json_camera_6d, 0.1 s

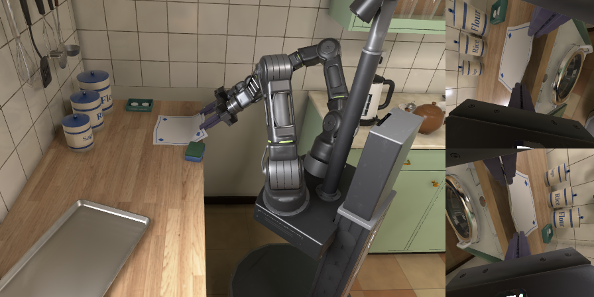R -90 -164 1562, -85 46 27, -53 -67 -51, 2. L -84 -90 1456, -80 51 31, 60 63 49, 2. Camera 824, 5 -81 -58
{"right": {"position": [-0.090, -0.164, 1.562], "rotation": [0.053, 0.579, -0.814, -0.530, -0.675, -0.514], "gripper": 0.002}, "left": {"position": [-0.084, -0.090, 1.456], "rotation": [-0.052, -0.580, 0.813, 0.600, 0.633, 0.489], "gripper": 0.002}}

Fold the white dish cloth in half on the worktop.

{"right": {"position": [-0.113, -0.187, 1.544], "rotation": [0.053, 0.578, -0.814, -0.587, -0.642, -0.494], "gripper": 0.000}, "left": {"position": [-0.108, -0.113, 1.437], "rotation": [-0.053, -0.582, 0.811, 0.679, 0.575, 0.456], "gripper": 0.000}}
